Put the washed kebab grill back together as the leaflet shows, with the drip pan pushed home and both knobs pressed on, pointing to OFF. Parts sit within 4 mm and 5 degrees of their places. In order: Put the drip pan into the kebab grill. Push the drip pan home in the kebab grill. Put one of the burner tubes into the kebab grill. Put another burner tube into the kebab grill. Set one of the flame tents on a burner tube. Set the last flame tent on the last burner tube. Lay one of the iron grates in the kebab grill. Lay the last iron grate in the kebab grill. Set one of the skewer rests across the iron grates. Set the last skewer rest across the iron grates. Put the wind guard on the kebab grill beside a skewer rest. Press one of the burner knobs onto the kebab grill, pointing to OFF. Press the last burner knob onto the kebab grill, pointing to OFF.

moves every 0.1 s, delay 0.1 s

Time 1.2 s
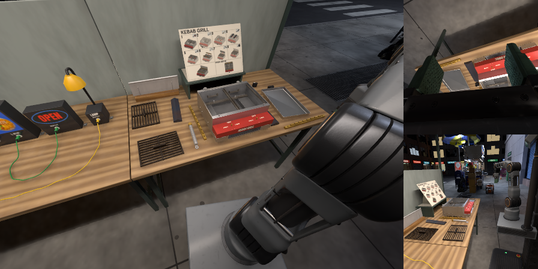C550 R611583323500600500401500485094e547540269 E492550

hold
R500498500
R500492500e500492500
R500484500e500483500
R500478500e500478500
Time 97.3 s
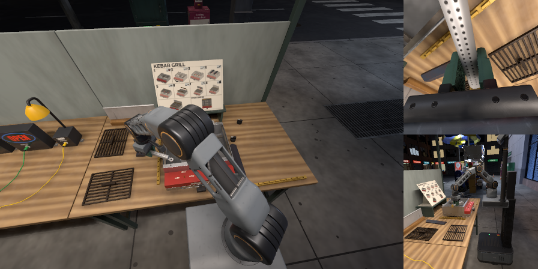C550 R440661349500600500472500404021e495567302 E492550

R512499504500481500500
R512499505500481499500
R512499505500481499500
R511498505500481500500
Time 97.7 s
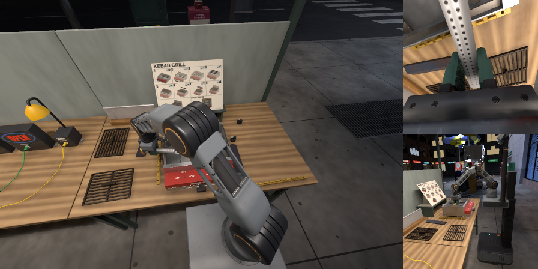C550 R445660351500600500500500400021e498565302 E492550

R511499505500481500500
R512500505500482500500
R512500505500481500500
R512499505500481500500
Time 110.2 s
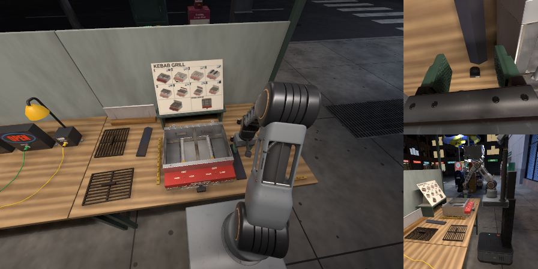C550 R557672362501600500401501488065e548556310 E492550

R500500500500500500500
hold
R500501500
R500503500
R500505500
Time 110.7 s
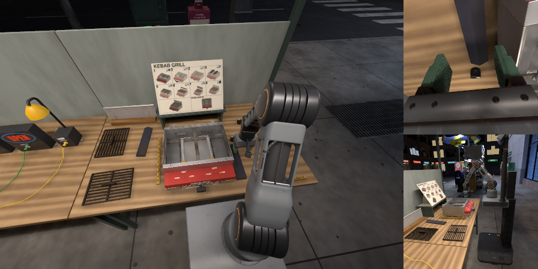C550 R557673362501600500401501488065e548556310 E492550

R499505500
R499505500
R500506500
R500506500
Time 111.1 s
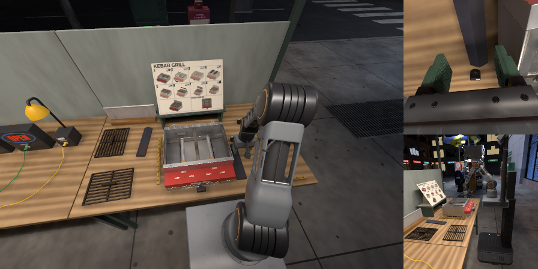C550 R557675362501600500401501488065e548557312 E492550

R500506500
R500506500
R500506500
R500505500
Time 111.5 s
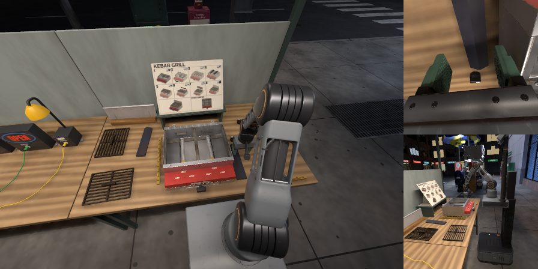C550 R557678362501600500401501488065e549558314 E492550

R500505500
R500506500
R500506501
R500506501
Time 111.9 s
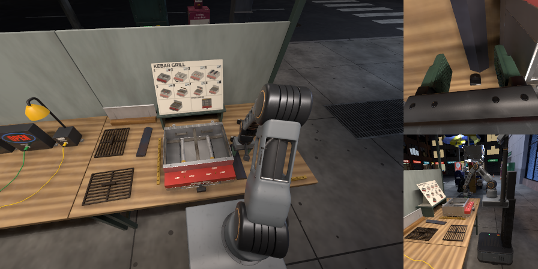C550 R557680362501600500401501488065e549560315 E492550

R500506501
R500506500
R500506500
R500506500
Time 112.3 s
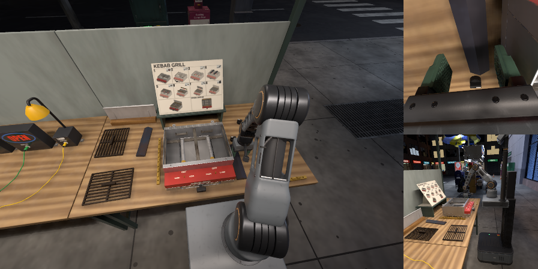C550 R557683362501600500401501488065e549561317 E492550

R500505501
R499505500
R499506500
R500506500
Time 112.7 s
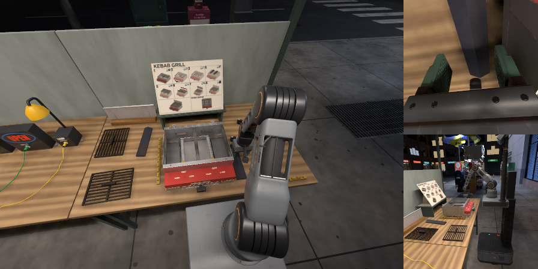C550 R557685362501600500401501488065e549563318 E492550

R500506500
R500505500
R500505500
R500506500
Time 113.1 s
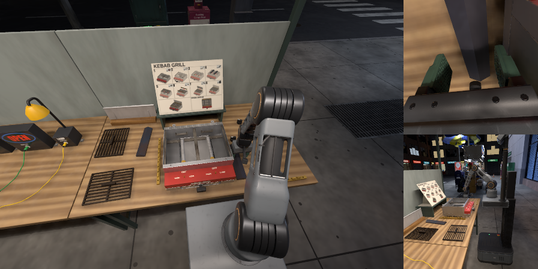C550 R557688362501600500401501488065e550564320 E492550

R500506499
R500506500
R499505500
R499505500
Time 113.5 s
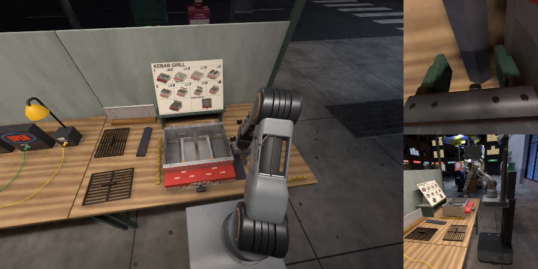C550 R557690362501600500401501488065e550566321 E492550

R500506500
R500506500
R500505500
R500505500
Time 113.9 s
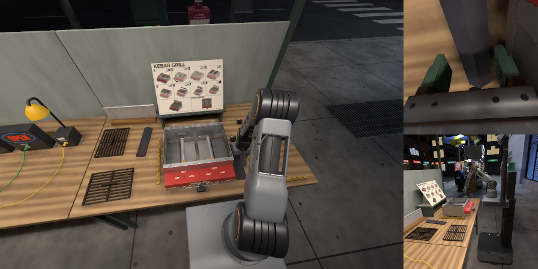C550 R556693362501600500401501488065e550568323 E492550

R500506500
R500506500
R499506500
R499506499
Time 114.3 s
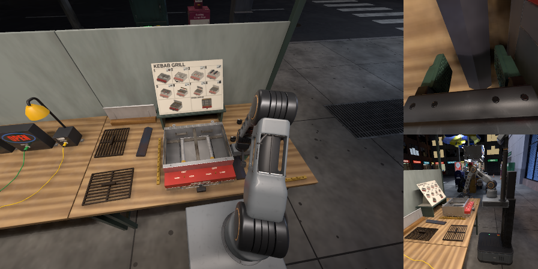C550 R556695362501600500401501488065e550569324 E492550

R500506499
R500505500
R500505500
R500505500
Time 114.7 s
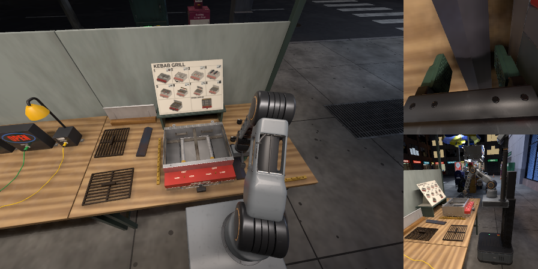C550 R556698362501600500401501488065e550571325 E492550

R500506500
R500506500
R500505500
R500505501
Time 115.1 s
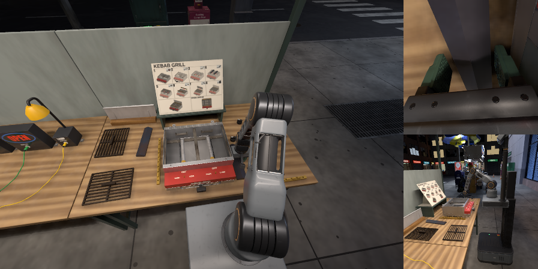C550 R556700362501600500401501488065e550573327 E492550

R500505501
R500506501
R500506500
R500505500
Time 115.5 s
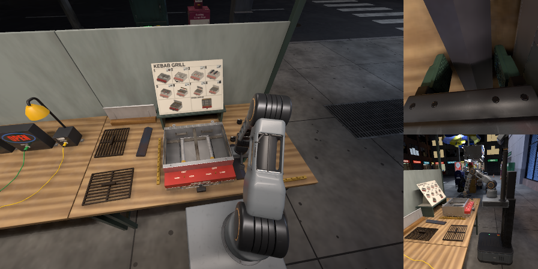C550 R556702362501600500401501488065e551575328 E492550

R500504500
hold
hold
hold
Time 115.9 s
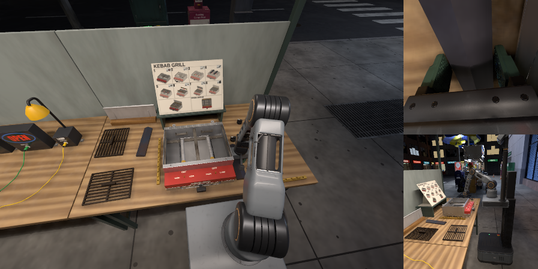C550 R556704362501600500401500488065e551576329 E492550

R500500500500500500460
R500500500500500500460
R500500500500500500460
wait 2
R500500500500500500460
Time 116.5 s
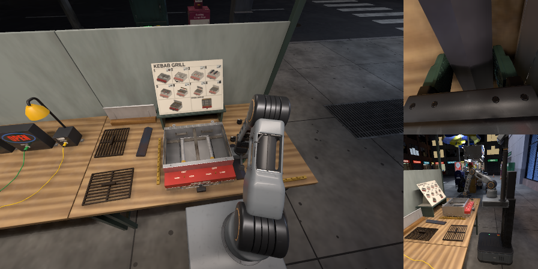C550 R556704362500600500401500488057e551576329 E492550

R500500500500500500490
R500500500500500500490
R500500500500500500490
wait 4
R501497500
R502492500
R504484499
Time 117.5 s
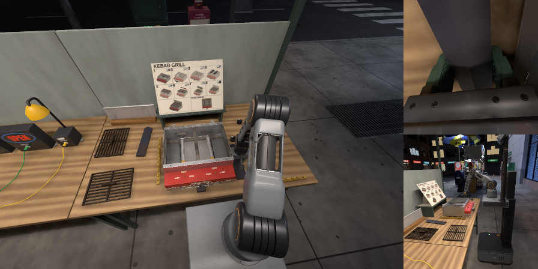C550 R556704362500600500401500488056e551576328 E492550

R504477499
R503471500
R501468502
R500468503
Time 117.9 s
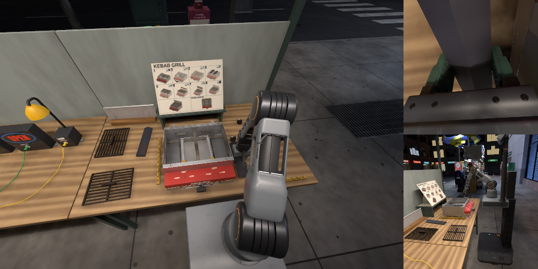C550 R558697362500600500401500488056e551569324 E492550

R500468503
R501467503
R501468502
R501468501
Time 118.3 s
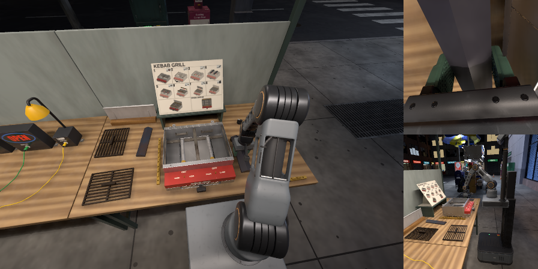C550 R558681363500600500401500488056e550561316 E492550

R500468501
R496470503
R491473505
R482481507500499500500
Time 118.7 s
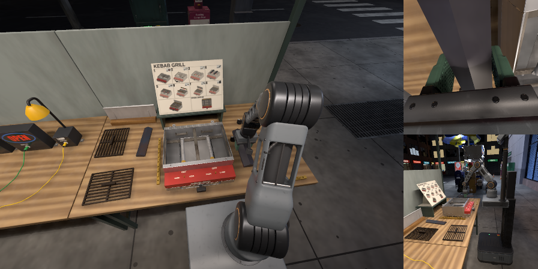C550 R557668364500600500401500488056e548554308 E492550

R474489508
R470495509
R470497509
R469498509
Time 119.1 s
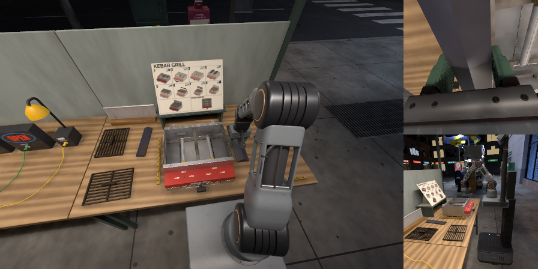C550 R548662367501600500401501487056e543553306 E492550

R468498510
R468499510500499500500
R468499509
R468498509
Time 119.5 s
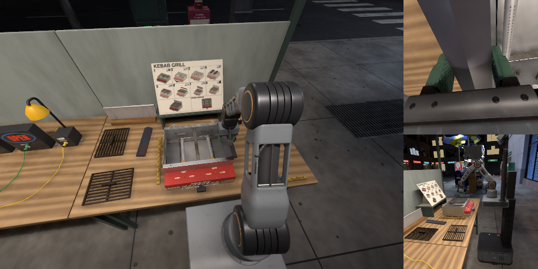C550 R534662371501600500401501487056e538554309 E492550

R469499509
R470501508
R472504507
R481512505
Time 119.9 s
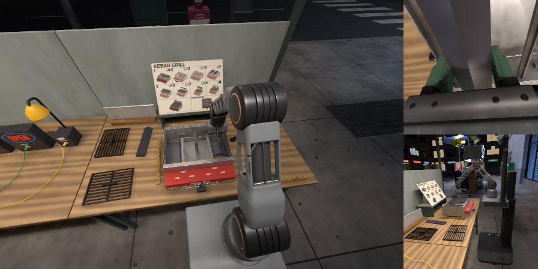C550 R521662375501600500401501487056e532556311 E492550

R491519503
R498517501
R500510500
R500503500500499500500
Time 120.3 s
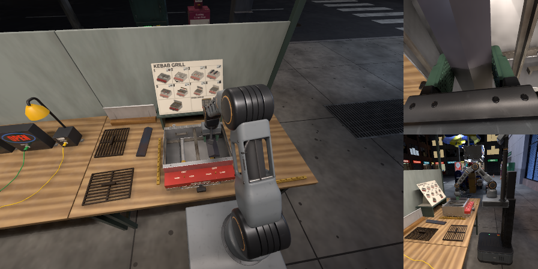C550 R515668376501600500401501487056e529561315 E492550

hold
hold
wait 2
R500500500
R500502500
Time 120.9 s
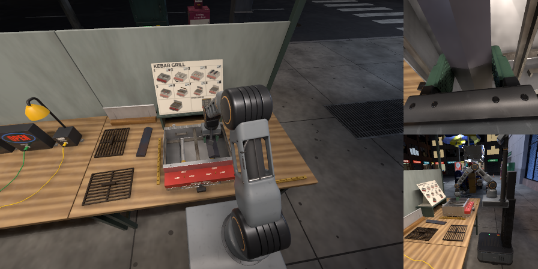C550 R515669376501600500401501486056e529561316 E492550

R500504500
R500505500
R500505500
R500505500
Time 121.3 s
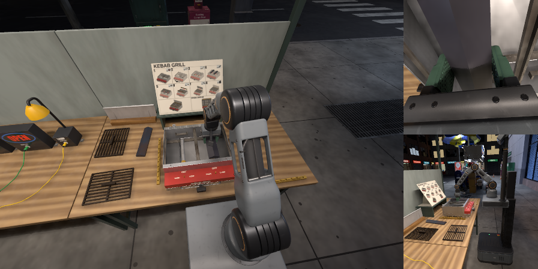C550 R515671376501600500401501486056e528562317 E492550

R500505500
R500505500
R500505500
R501504500
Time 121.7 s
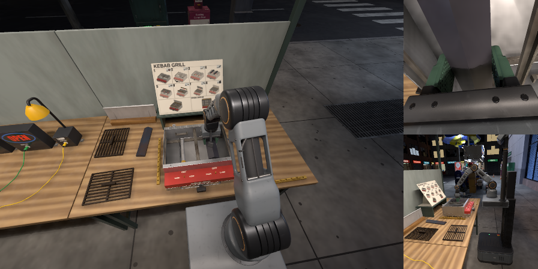C550 R515673376501600500401501486056e528563318 E492550

R501504500
R500505499
R500505499
R500505499
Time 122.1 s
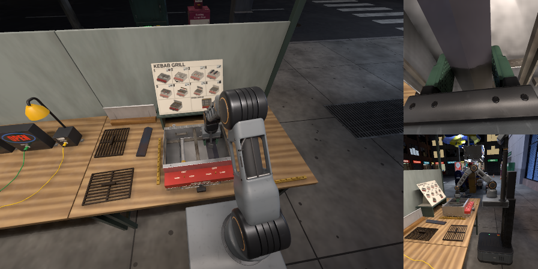C550 R515676376501600500401501486056e528564319 E492550

R500505500
R500505500
R500505501
R501505500
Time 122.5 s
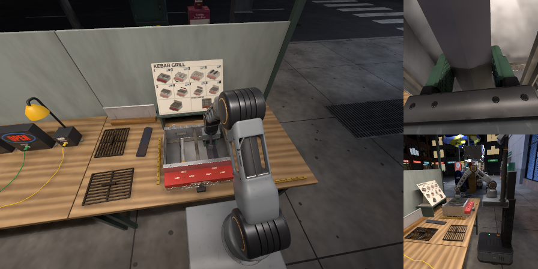C550 R515678376501600500401501486056e528566320 E492550

R501505500
R500505500
R500499500
hold
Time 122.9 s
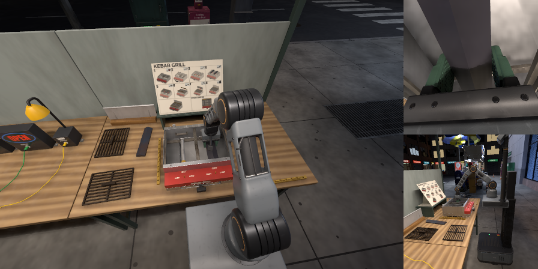C550 R515681376501600500401501486056e527567321 E492550

hold
hold
hold
hold
